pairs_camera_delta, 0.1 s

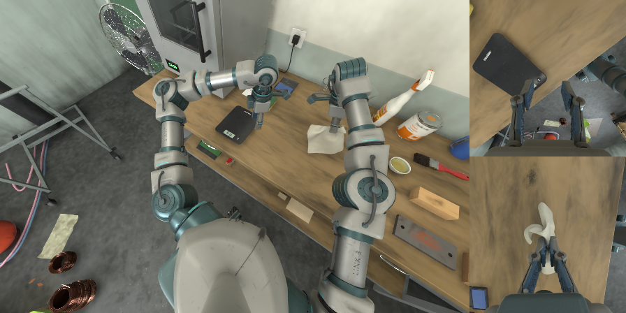R 384 -110 603, 31 55 77, -53 78 -34, 5. L 91 -146 646, 0 46 89, 14 88 -45, 48. Base. Camera 1589, 0 -46 -89

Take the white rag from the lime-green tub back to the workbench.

R: position x=+0 y=+19 z=+14 rotation rx=+3.9 ry=+1.6 rz=+2.0 grip=-5 | L: position x=+2 y=+1 z=-1 rotation rx=+0.0 ry=-0.1 rz=+0.0 | base forward=+0 left=+0 turn_left=+0.0
